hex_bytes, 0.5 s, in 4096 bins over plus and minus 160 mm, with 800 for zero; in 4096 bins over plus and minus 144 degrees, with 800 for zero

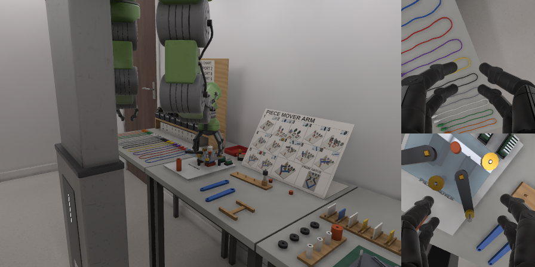R 41 378 1157, 0 100 0, 96 0 -29, 97, tips 18 -58 151, 18 55 151, -18 55 151, -18 -55 151. L -372 285 1389, 0 100 0, -98 0 -22, 30, tips 18 23 147, 18 -23 147, -18 -23 146, -18 23 147. Base. Camera 480, 0 25 97, 100 -2 0

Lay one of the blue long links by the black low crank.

8008008008008008000007FF7CB7F380080C7FF8008008008007E87FF800800800800800800C40800800800800800800800800800800800800800800800
